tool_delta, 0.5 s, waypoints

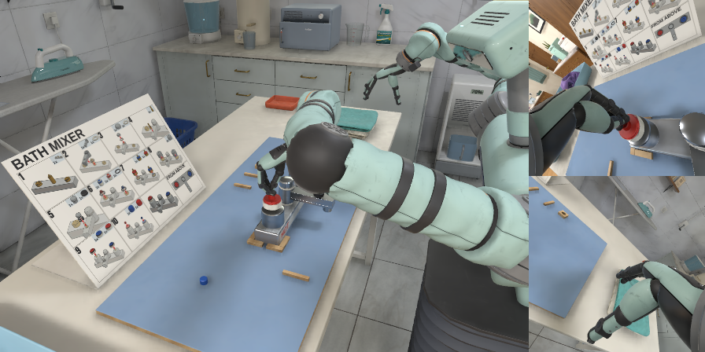R 344 398 1144, 0 100 0, -82 0 57, 81, tips 13 -10 103, 20 89 104, 6 90 105. L 5 455 731, 0 100 0, 96 0 28, 0, tips 14 -43 102, 21 -41 105, 5 -38 103. Base. Camera 587, -1 50 87, 100 3 0

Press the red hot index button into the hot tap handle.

R500502501500500500500t500500500i500500500m500500500 L499498496499500500500t501487493i497509496m499507496 B500500501
